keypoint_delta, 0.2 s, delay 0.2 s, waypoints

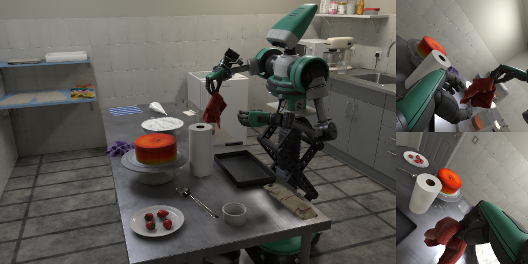R 77 421 1749, -6 100 -4, -87 -7 -49, 0, tips 15 38 125, 21 50 125, 4 48 126, -13 47 122, -28 49 109. L 225 475 1593, -33 9 94, 94 0 33, 45, tips 15 -17 124, 21 -77 125, 4 -76 125, -13 -77 122, -28 -80 109. Base. Camera 1594, 0 34 94, 100 1 0

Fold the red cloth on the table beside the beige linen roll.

R523465514501501498501501498t502523491i499491496m500493496r500500500l500500500 L500499500503500502495500499t500500500i500500500m500500500r500500500l500501500 B500499500
